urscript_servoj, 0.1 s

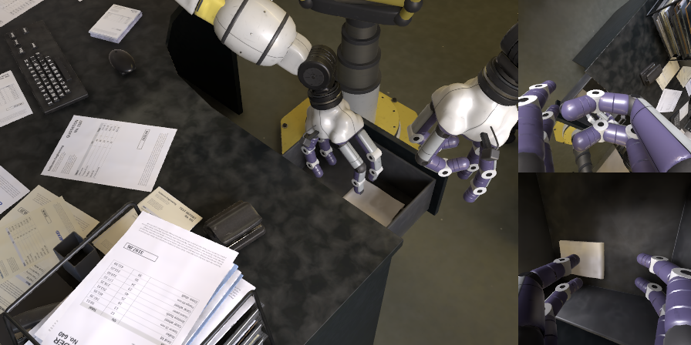R joints 116 9 -116 108 -85 46 30, 600 125 587, 14 31 -94, -38 -86 -34, 122, tips 29 -65 235, 29 82 235, -29 84 235, -29 -65 235. L joints 127 44 -106 79 -55 81 -34, 824 322 948, 16 -39 -91, 33 -84 42, 52, tips 29 -40 151, 29 -117 235, -29 -117 234, -29 -34 156. Torso joints 319. Camera 1644 354 1938, -56 -27 -78, -36 93 -6
servoj([2.0211, 0.1567, -2.0297, 1.8764, -1.4877, 0.7952, 0.5217]) # right
rq_move(101) # right
set_thumb([0.029, -0.065, 0.235]) # right
set_index([0.029, 0.082, 0.235]) # right
set_middle([-0.029, 0.084, 0.235]) # right
set_ring([-0.029, -0.065, 0.235]) # right
servoj([2.2178, 0.7609, -1.8460, 1.3730, -0.9514, 1.4182, -0.5913]) # left
rq_move(189) # left
set_thumb([0.029, -0.040, 0.151]) # left
set_index([0.029, -0.117, 0.235]) # left
set_middle([-0.029, -0.117, 0.234]) # left
set_ring([-0.029, -0.034, 0.156]) # left
set_torso([0.319])

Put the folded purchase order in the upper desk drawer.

servoj([2.0385, 0.1218, -1.9866, 1.8069, -1.3561, 0.9148, 0.4347]) # right
rq_move(117) # right
set_index([0.029, 0.068, 0.235]) # right
set_middle([-0.029, 0.068, 0.235]) # right
servoj([2.2164, 0.7617, -1.8460, 1.3733, -0.9516, 1.4170, -0.5919]) # left
set_middle([-0.029, -0.117, 0.235]) # left
